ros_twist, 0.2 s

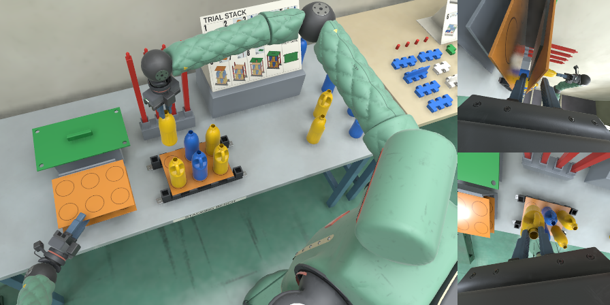R 782 11 1066, 0 0 -100, 3 -100 0, 19. L 763 408 862, 34 -94 0, 0 0 100, 30. Base. Camera 149 414 1997, 34 -40 -85, -71 -70 4

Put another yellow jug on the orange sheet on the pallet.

right_twist: {linear: {x: -0.028, y: 0.044, z: -0.258}, angular: {x: -0.02, y: 0.01, z: 0.39}}
right_gripper: {position: 0.000}
left_twist: {linear: {x: -0.001, y: -0.003, z: 0.002}, angular: {x: 0.00, y: 0.00, z: 0.00}}
left_gripper: {position: 0.030}
cmd_vel: {linear: {x: 0.000, y: 0.000}, angular: {z: 0.00}}
